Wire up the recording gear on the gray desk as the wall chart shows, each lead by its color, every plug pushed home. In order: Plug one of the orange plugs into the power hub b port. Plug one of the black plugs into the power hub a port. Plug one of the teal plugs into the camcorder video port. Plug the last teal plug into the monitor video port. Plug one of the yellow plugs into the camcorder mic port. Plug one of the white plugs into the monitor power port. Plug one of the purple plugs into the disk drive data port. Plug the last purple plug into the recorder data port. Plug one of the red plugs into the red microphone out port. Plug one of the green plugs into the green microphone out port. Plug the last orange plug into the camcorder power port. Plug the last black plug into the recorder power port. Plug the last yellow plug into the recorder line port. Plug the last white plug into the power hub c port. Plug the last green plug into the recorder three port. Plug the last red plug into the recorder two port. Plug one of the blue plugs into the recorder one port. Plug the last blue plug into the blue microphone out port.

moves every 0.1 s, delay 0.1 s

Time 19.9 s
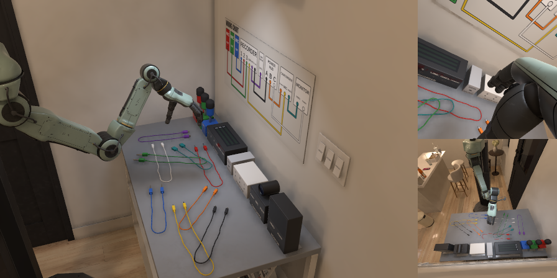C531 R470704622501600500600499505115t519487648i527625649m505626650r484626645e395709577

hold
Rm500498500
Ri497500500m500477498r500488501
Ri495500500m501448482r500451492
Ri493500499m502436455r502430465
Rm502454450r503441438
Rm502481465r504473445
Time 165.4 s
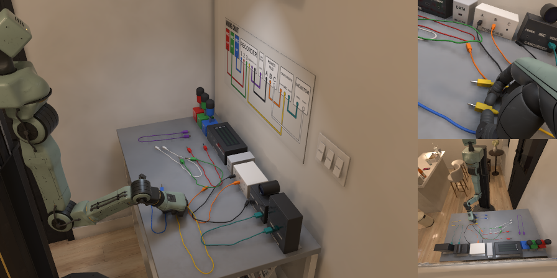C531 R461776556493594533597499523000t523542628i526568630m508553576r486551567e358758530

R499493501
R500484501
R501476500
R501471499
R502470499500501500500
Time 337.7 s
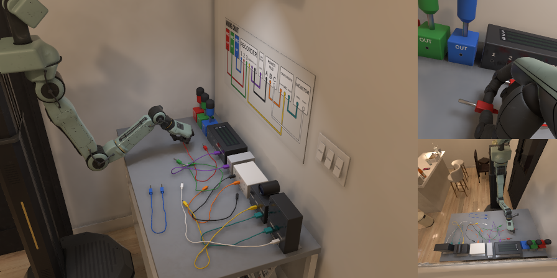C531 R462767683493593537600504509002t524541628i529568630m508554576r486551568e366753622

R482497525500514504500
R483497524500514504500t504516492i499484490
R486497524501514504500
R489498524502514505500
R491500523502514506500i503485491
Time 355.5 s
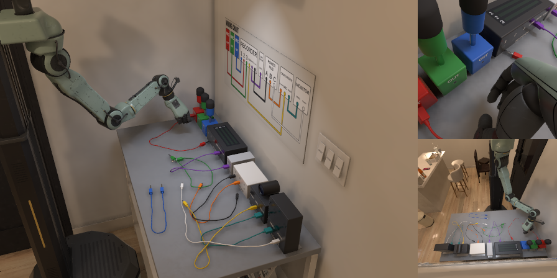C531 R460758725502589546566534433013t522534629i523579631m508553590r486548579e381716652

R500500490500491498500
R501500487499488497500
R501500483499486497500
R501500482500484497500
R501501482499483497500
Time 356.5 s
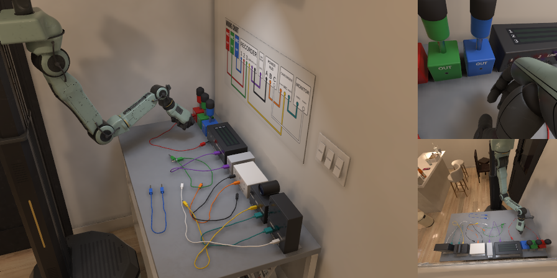C531 R460758708489590542594523475013t522534629i523579631m508553590r486548579e374725634

R501500482499483497500
R501501481499483496500
R500501481500483496500
R500501481500483497500
R501500482499483497500
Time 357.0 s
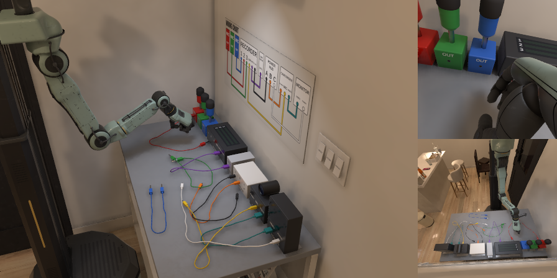C531 R460758696482592534598515511013t522534629i523579631m508553590r486548579e371727626

R501500482499483497500
R500500481499483497500
R500500481499483496500
R500500481499483496500
R500500482499483497500
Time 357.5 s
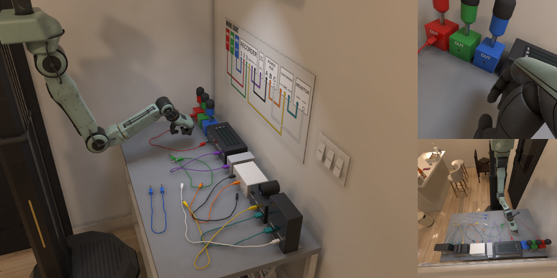C531 R460758686479594527591509540013t522534629i523579631m508553590r486548579e371728621

R501500482499483497500
R500501482499483497500
R500502482499483497500
R501502483500483498500
R502502485500483499500
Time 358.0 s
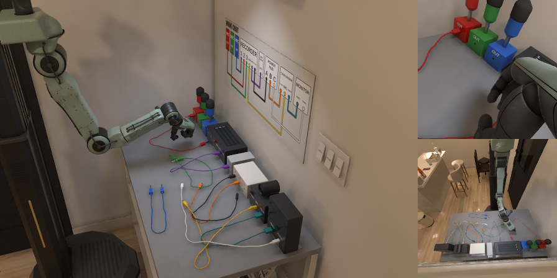C531 R459759674478596517571504570013t522534629i523579631m508553590r486548579e374728618

R502504486500482499500
R502505487501482500500
R502504487501483500500
R502504486500483499500
R502504487500483499500
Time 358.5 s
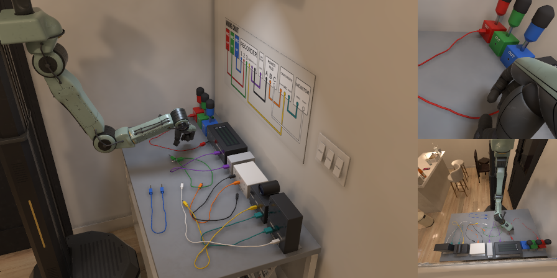C531 R460761666475596510544502590013t522534629i523579631m508553590r486548579e383725617

R502504487500483500500
R502505487500482500500
R503505486501483499500
R502504486501483499500
R501504486500482500500
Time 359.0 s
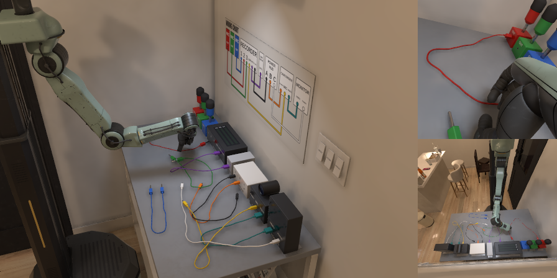C531 R461764659474597503515501599013t522534629i523579631m508553590r486548579e392720616

R501504487500482500500
R502504487500483499500
R502505487500483499500
R501506488500485500500
R500507491500488500500
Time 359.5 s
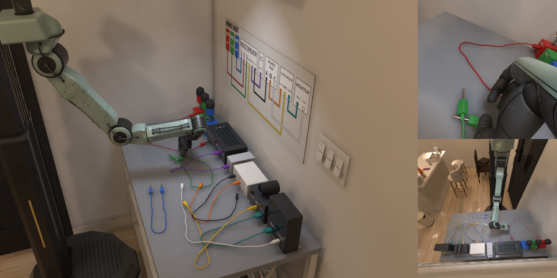C531 R462767651476597496480500598013t522534629i523579631m508553590r486548579e402715616

R500508495500493499500
R500507498
R500505499
R500502500500500500500
hold
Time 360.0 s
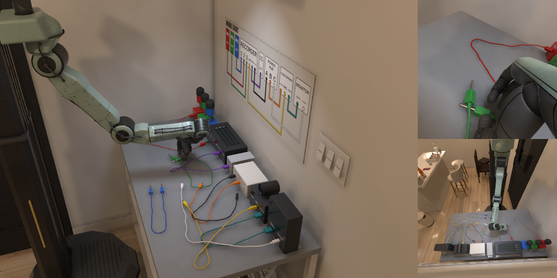C531 R462770648477597493469500595013t522534629i523579631m508553590r486548579e404713616

hold
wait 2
R500502501499500500500
R499504501499499500500
R499505501
R499505500
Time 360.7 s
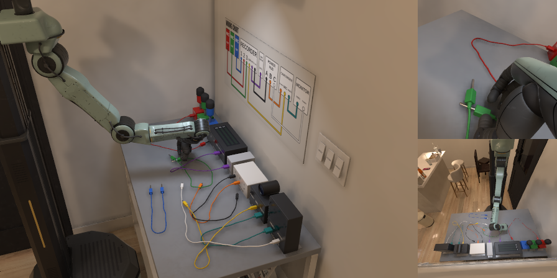C531 R462772648477597492468500595013t522534629i523579631m508553590r486548579e405713616

R500505500
R500505500
R500505500
R500505500
R500505500
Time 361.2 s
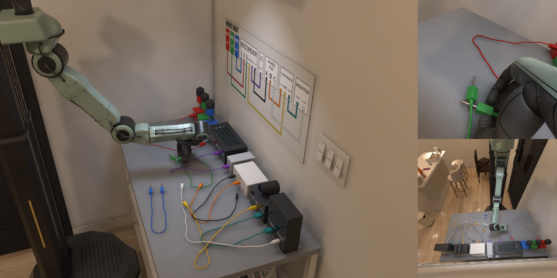C531 R462775648477597492468500595013t522534629i523579631m508553590r486548579e405713616

R500503500
R500502500
hold
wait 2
Rt500502500i500497500
Rt500504500i501495500
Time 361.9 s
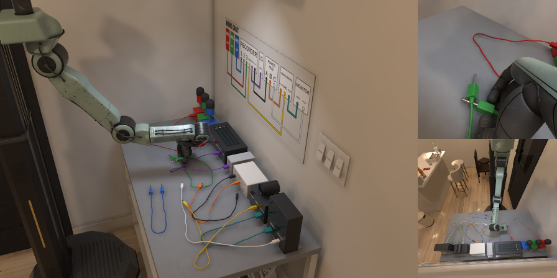C531 R462776648477597492468500595013t522534629i523579631m508553590r486548579e405713616

Rt500504500i501495500
Rt500503500i501495500
Ri500495500
Rt500502500i500495500
Rt500502500i501495500
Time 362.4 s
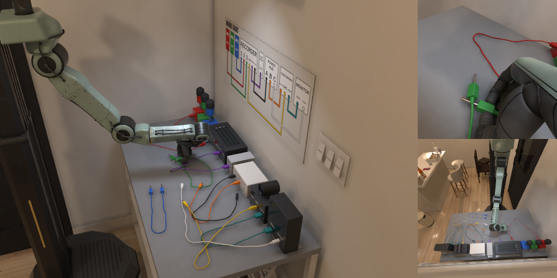C531 R462776648477597492468500595005t522539629i524572631m508553590r486548579e405713616

Rt500503498i501496498m500500499r500500499
R500501500t501509495i502491494m500500496r500500497
Rt502514492i503486491r500500496
R500501500m500500496
R500501500t502515494i502485492m500500496r500500497
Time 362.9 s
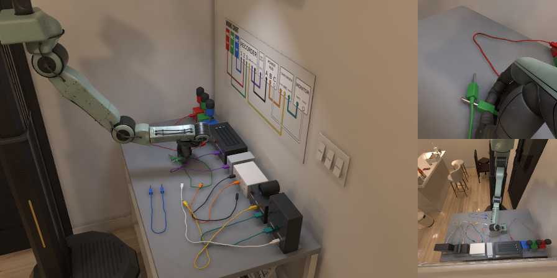C531 R462776648477597492468500595002t522540628i526569630m508553586r486548577e405713617

R500501500i499485492m500500496r500500497
R500501500t502515493m500500496r500501497
Rt503516492m500500496r500501497
hold
Rt505516492i493487491m500500497r500501497
